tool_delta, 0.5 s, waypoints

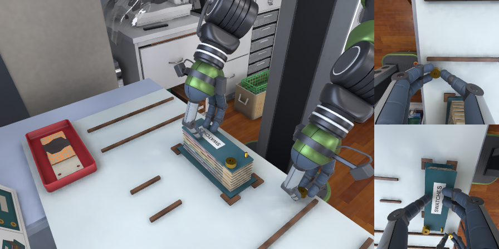R 27 347 450, 0 100 0, 69 0 72, 20, tips 0 -19 146, 12 18 147, -12 18 146. L 207 406 324, 2 100 1, -86 2 -52, 12, tips 0 15 145, 12 -14 146, -12 -14 146. Base. Camera 446, -2 60 80, 100 3 0

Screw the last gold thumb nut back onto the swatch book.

R500500500t500500500i500499500m500500500 L483508423500500507488t500498499i500501499m500503499 B500500500
